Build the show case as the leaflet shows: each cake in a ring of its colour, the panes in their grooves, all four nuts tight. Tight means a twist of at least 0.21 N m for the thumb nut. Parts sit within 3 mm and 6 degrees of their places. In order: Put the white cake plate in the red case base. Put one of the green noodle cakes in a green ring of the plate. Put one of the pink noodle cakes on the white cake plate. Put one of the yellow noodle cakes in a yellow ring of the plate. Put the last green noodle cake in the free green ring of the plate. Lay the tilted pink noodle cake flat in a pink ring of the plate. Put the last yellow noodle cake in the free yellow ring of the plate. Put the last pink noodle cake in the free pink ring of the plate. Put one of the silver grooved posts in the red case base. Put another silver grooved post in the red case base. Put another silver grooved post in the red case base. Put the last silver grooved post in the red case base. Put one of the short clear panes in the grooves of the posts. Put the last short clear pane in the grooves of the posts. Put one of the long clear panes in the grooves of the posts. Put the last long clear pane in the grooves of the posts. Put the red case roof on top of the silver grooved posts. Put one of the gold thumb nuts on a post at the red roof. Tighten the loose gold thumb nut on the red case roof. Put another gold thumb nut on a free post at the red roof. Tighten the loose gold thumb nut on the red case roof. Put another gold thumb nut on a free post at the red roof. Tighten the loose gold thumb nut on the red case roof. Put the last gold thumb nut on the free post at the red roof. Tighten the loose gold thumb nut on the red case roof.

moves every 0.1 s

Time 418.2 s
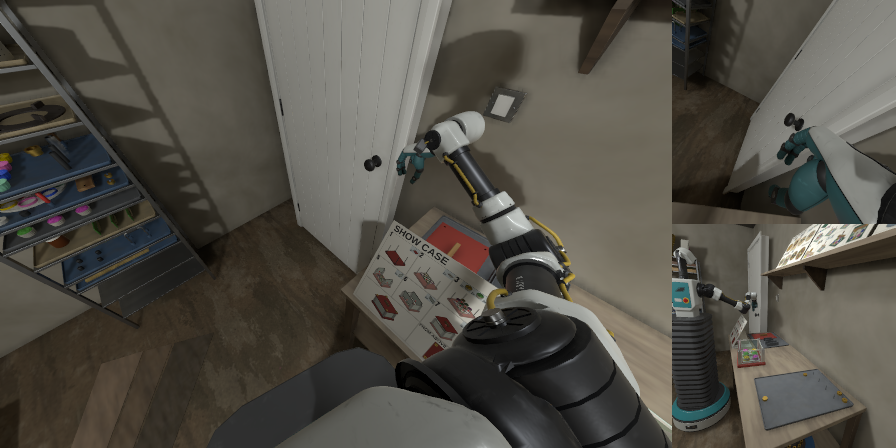C548 R557613406498600502453498588036t515521625i524573625m507572625r490540566l478539559e585592311

R542538498499491499500
R542538496498490499500
R541537493498490499500
R540536490499491499500
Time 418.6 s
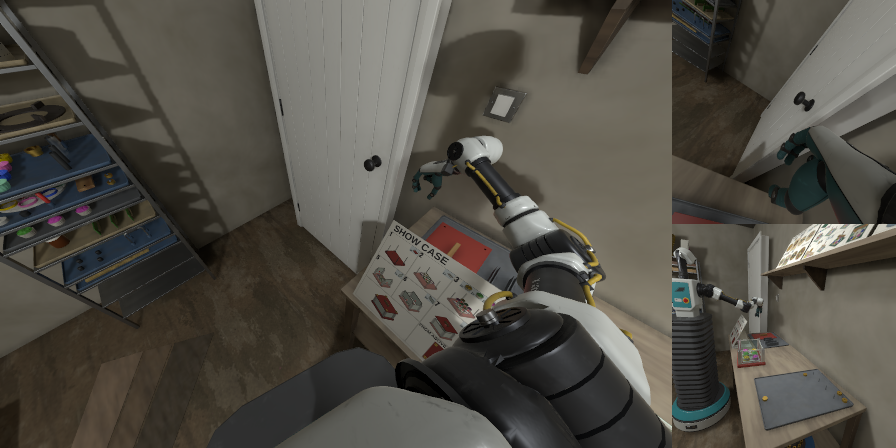C548 R574630404499600499441501581036t515521625i524573625m507572625r490540566l478539559e591588307

R539536486500492499500
R538536483500493499500
R536537478500494499500
R534536474500495499500
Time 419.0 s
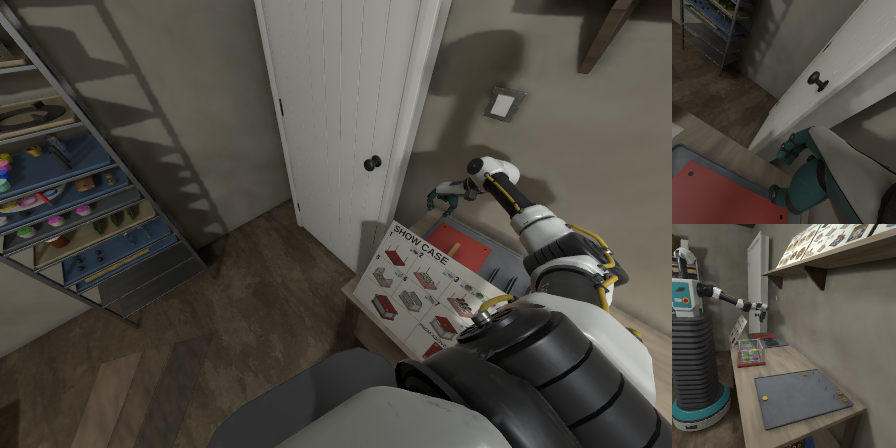C548 R590646397500600499433501575036t515521625i524573625m507572625r490540566l478539559e595586303

R532536470501496498500
R530535467
R528535464502498498500
R525533465
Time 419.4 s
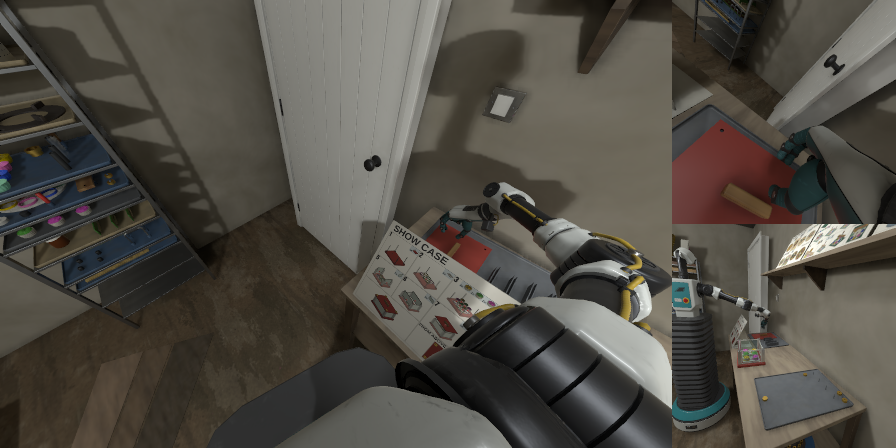C548 R603661384503600501431501572036t515521625i524573625m507572625r490540566l478539559e601582297

R518528473501499499500
R510522483501499499500
R503511491
hold
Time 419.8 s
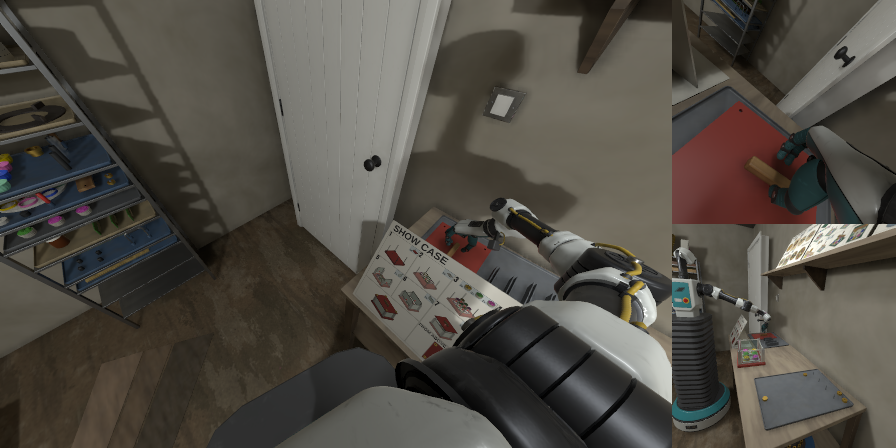C548 R607669378504600502430501571036t515521625i524573625m507572625r490540566l478539559e601584294

R498498499
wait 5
R498497499
hold
hold
